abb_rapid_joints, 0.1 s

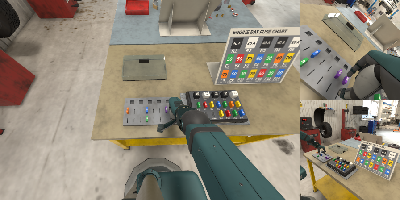R joints -90 -2 131 14 0, 47 437 101, 0 0 -100, 1 100 0, 20, tips 15 23 124, 15 71 126, 7 44 74. Torso joints 480. Base. Head 88 62. Camera -58 237 613, 2 47 -88, 100 -3 0
MoveAbsJ [-89.7,-2.2,131.2,14.0,0.0], vmax, fine, tool0;
g_MoveTo 19.8;
Set_thumb [15.0,22.5,124.2];
Set_index [15.4,70.7,125.8];
Set_middle [6.7,44.0,74.1];
Set_torso [480.0];
Set_base [0.0,0.0,0.0];
Set_head [88.0,62.0];

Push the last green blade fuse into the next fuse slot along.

MoveAbsJ [-89.5,-2.2,131.2,14.0,-0.1], vmax, fine, tool0;
g_MoveTo 20.0;
Set_thumb [15.2,22.2,124.2];
Set_index [15.3,70.6,125.7];
Set_middle [6.6,44.0,74.3];
Set_base [-50.5,0.0,0.0];
